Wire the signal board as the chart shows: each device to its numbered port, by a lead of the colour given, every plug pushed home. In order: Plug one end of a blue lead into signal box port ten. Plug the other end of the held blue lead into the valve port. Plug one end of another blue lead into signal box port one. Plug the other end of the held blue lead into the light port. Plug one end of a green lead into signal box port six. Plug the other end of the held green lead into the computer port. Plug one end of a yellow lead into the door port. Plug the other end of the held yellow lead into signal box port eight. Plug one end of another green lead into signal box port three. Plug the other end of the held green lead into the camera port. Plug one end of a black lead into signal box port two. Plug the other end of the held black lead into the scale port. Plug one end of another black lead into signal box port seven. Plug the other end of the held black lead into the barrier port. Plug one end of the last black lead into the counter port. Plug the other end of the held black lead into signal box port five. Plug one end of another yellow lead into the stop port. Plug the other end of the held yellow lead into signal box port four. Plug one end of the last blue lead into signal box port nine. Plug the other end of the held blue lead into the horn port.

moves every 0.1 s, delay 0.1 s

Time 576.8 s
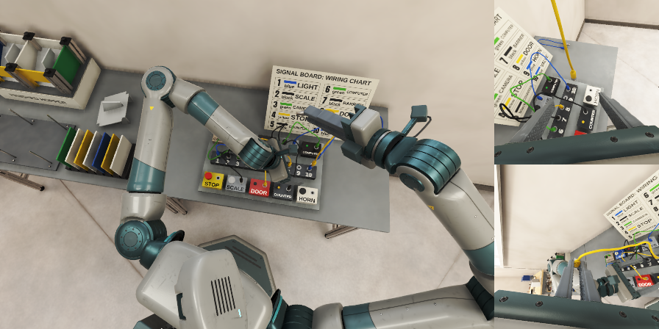C570 R530638336445550567545585473013e617644235 L538727334556582513523500403100e432669376

hold
hold
hold
hold
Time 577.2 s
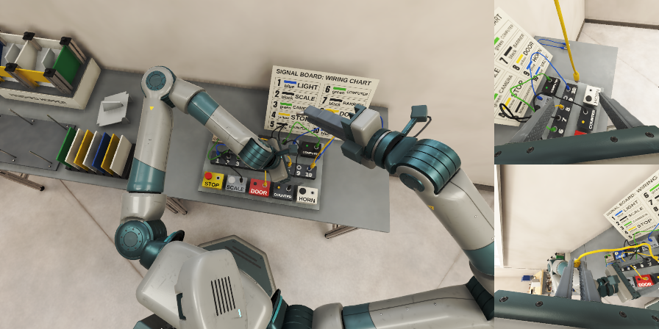C570 R530638336445550567545585473013e617644235 L538727334556582513523500403100e432669376

hold
hold
hold
hold
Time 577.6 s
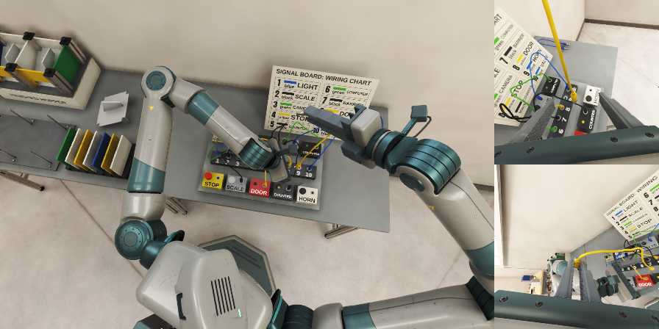C570 R530638336445550567545585473013e617644235 L538727334556582513523500403100e432669376

hold
hold
hold
hold
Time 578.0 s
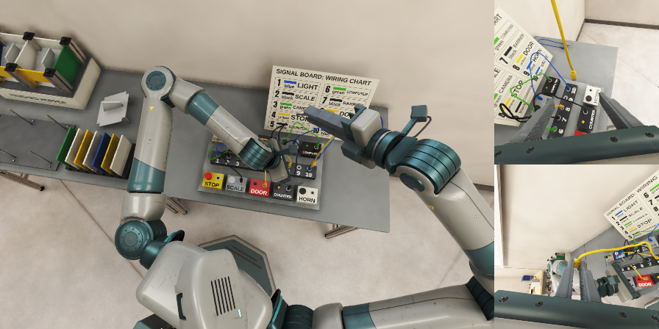C570 R530638336445550567545585473013e617644235 L538727334556582513523500403100e432669376

hold
hold
hold
hold
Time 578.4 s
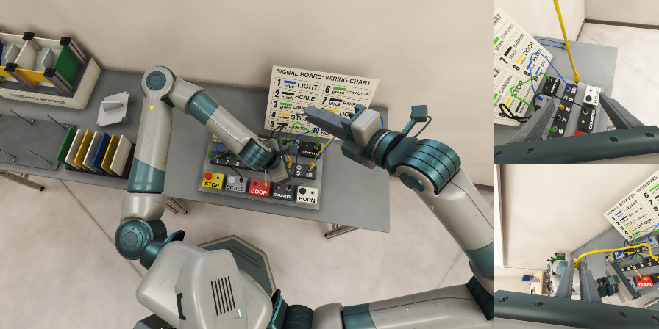C570 R530638336445550567545585473013e617644235 L538727334556582513523500403100e432669376

hold
hold
hold
hold
